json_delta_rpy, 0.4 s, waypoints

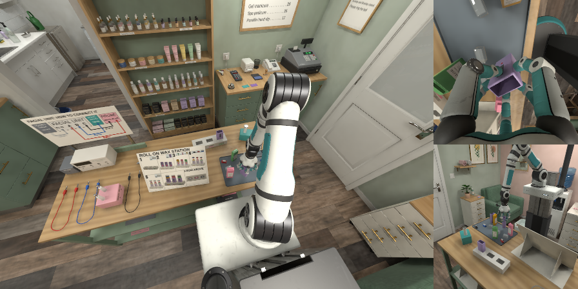R 416 -138 139, 0 0 -100, -56 83 0, 33, tips 0 -24 143, 32 -10 146, 14 20 144, -14 20 143, -32 -10 147. Base. Head -14 53. Camera 15 167 1003, 59 -15 -80, -25 -97 0

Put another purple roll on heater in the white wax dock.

{"arm": {"position": {"x": 32.6, "y": 12.9, "z": 97.2}, "rotation": {"roll": -0.2, "pitch": 0.3, "yaw": -15.1}, "grip": 0.12, "thumb": {"thumb_x": 0.0, "thumb_y": 3.1, "thumb_z": -1.6}, "index": {"index_x": -18.0, "index_y": 5.8, "index_z": -8.0}, "middle": {"middle_x": -4.0, "middle_y": -8.1, "middle_z": -4.2}, "ring": {"ring_x": 4.0, "ring_y": -7.0, "ring_z": -4.0}, "little": {"little_x": 19.8, "little_y": 6.0, "little_z": -8.8}}, "base": {"forward": -0.3, "left": 0.2, "turn_left": 0.0}}
